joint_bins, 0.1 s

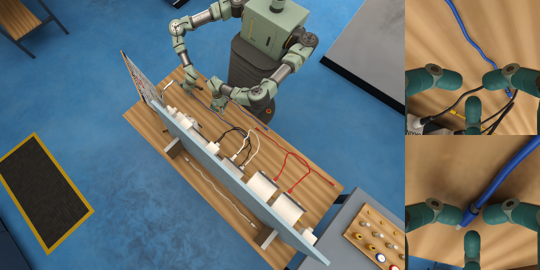R joints 77 39 -115 100 89 -90 104, 457 -289 12, 4 -30 -95, 99 -9 7, 24, tips 0 -20 133, 17 10 133, -17 10 133. L joints 88 6 -114 95 113 -100 123, 454 43 106, 6 29 -95, -100 -1 -7, 24, tips 0 20 132, 17 -10 132, -18 -9 133. Torso joints 387. Base. Camera 906 400 1301, -20 -26 -94, -69 72 -5

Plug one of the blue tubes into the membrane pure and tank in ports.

128 128 128 128 128 128 128 43 128 128 128 128 128 128 128 128 128 128 128 128 128 128 128 128 43 128 128 128 128 128 128 128 128 128 128 128 128 128
